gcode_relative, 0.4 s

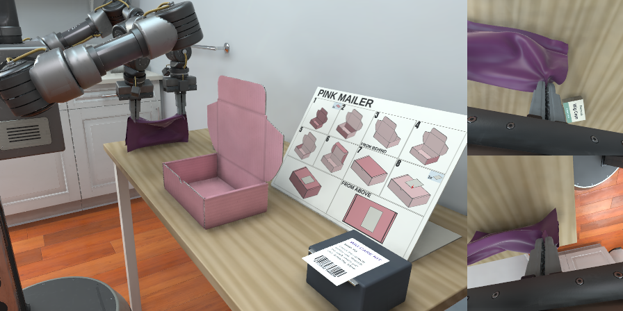R 376 32 135, 0 31 -95, -100 1 0, 3. L 543 30 132, 0 -1 -100, 100 -2 0, 3. Base. Camera 69 -1195 425, 46 82 -34, 87 -49 0

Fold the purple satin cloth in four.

T1 G91 G1 X0.6 Y-40.1 Z-10.4 A0.0 B0.0 C0.0 S5.6
T2 G91 G1 X-1.2 Y-39.9 Z-9.0 A-3.1 B0.0 C0.0 S5.8
